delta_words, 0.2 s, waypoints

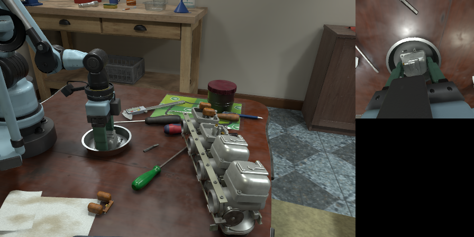R -185 401 614, 0 100 -1, -2 -1 -100, 62. Camera 424, 1 48 88, 100 -3 0

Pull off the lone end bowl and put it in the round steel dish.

R down 1 tipaway 0 open 15
